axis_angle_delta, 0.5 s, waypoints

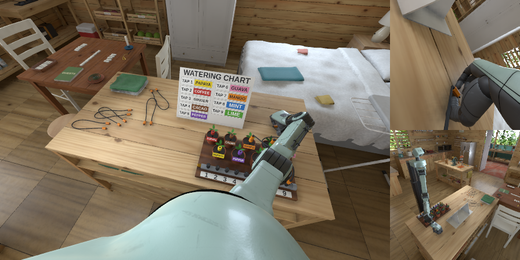R 808 -321 820, 18 -25 -95, 87 49 4, 11, tips 22 35 128, 23 78 130, 8 52 89, -14 49 79. Base. Camera 102 19 1575, 59 15 -79, 25 -97 0

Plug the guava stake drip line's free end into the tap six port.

position: 0.0 0.0 -0.2; rotation: -0.16 0.83 0.53 0.2; gripper: 0.4; thumb: 0.0 0.4 0.0; index: 0.1 -0.5 0.0; middle: 0.0 0.0 0.0; ring: 0.0 0.0 0.0
base: 0.0 0.0 0.0
